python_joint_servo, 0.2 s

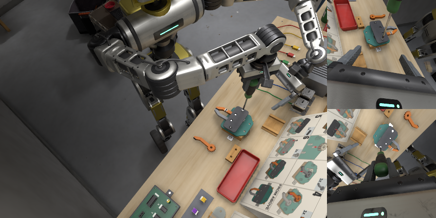R joints 102 -13 -90 67 -77 93 -81, 392 140 236, -2 -2 -100, -33 -94 2, 29. L joints 82 67 -101 92 -41 66 -94, 410 227 118, -13 -75 -65, -99 17 0, 110. Torso joints 466. Base. Camera 661 -258 881, -49 14 -86, 50 85 -15
right.servo_j([1.783, -0.222, -1.569, 1.176, -1.343, 1.628, -1.405])
right.gripper.move(0.029)
left.servo_j([1.423, 1.162, -1.759, 1.607, -0.714, 1.147, -1.641])
left.gripper.move(0.110)
torso.move(0.466)
base.move(0.000, 0.000, 0.000)

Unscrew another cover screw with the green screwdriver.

right.servo_j([1.801, -0.217, -1.589, 1.177, -1.311, 1.602, -0.889])
right.gripper.move(0.000)
